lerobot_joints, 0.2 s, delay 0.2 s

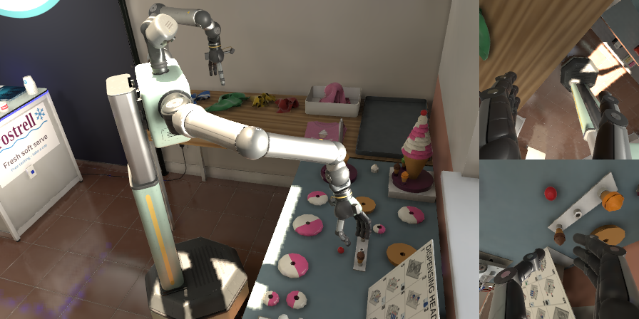R joints 100 65 -124 72 -64 -13 84, 536 -668 894, 10 -40 -91, 97 23 1, 45, tips 0 -33 145, 23 31 147, 0 31 147, -23 31 147. L joints 168 59 -139 136 -84 39 -118, 347 319 1158, 0 0 -100, 0 -100 0, 126, tips 0 76 145, 23 -74 147, 0 -74 147, -23 -74 147. Torso joints 755. Base. Camera -37 -1520 1902, 19 81 -55, 95 -29 -10
{"right_j1.pos": 100.2, "right_j2.pos": 65.4, "right_j3.pos": -124.2, "right_j4.pos": 71.8, "right_j5.pos": -64.3, "right_j6.pos": -12.7, "right_j7.pos": 84.3, "right_grip.pos": 36, "right_thumb_x.pos": 0.0, "right_thumb_y.pos": -32.6, "right_thumb_z.pos": 145.3, "right_index_x.pos": 23.0, "right_index_y.pos": 30.6, "right_index_z.pos": 146.9, "right_middle_x.pos": 0.0, "right_middle_y.pos": 30.6, "right_middle_z.pos": 147.0, "right_ring_x.pos": -23.0, "right_ring_y.pos": 31.2, "right_ring_z.pos": 146.8, "left_j1.pos": 168.1, "left_j2.pos": 59.5, "left_j3.pos": -139.0, "left_j4.pos": 135.9, "left_j5.pos": -84.1, "left_j6.pos": 39.2, "left_j7.pos": -117.8, "left_grip.pos": 100, "left_thumb_x.pos": 0.0, "left_thumb_y.pos": 75.7, "left_thumb_z.pos": 144.9, "left_index_x.pos": 23.0, "left_index_y.pos": -74.1, "left_index_z.pos": 146.5, "left_middle_x.pos": 0.0, "left_middle_y.pos": -74.1, "left_middle_z.pos": 146.5, "left_ring_x.pos": -23.0, "left_ring_y.pos": -74.1, "left_ring_z.pos": 146.5, "t1.pos": 754.9, "forward.pos": 0.0, "left.pos": 0.0, "turn_left.pos": 0.0}

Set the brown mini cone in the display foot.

{"right_j1.pos": 90.4, "right_j2.pos": 62.0, "right_j3.pos": -120.4, "right_j4.pos": 61.9, "right_j5.pos": -58.1, "right_j6.pos": -10.2, "right_j7.pos": 80.1, "right_grip.pos": 32, "right_thumb_x.pos": 0.0, "right_thumb_y.pos": -30.3, "right_thumb_z.pos": 145.3, "right_index_x.pos": 23.0, "right_index_y.pos": 28.3, "right_index_z.pos": 146.9, "right_middle_x.pos": 0.0, "right_middle_y.pos": 28.4, "right_middle_z.pos": 147.0, "right_ring_x.pos": -23.0, "right_ring_y.pos": 28.4, "right_ring_z.pos": 146.8, "left_j1.pos": 168.1, "left_j2.pos": 59.5, "left_j3.pos": -139.1, "left_j4.pos": 135.9, "left_j5.pos": -84.0, "left_j6.pos": 39.2, "left_j7.pos": -117.7, "left_grip.pos": 100, "left_thumb_x.pos": 0.0, "left_thumb_y.pos": 75.8, "left_thumb_z.pos": 144.9, "left_index_x.pos": 23.0, "left_index_y.pos": -74.1, "left_index_z.pos": 146.5, "left_middle_x.pos": 0.0, "left_middle_y.pos": -74.1, "left_middle_z.pos": 146.5, "left_ring_x.pos": -23.0, "left_ring_y.pos": -74.1, "left_ring_z.pos": 146.5, "t1.pos": 755.4, "forward.pos": -0.2, "left.pos": 0.1, "turn_left.pos": 0.0}
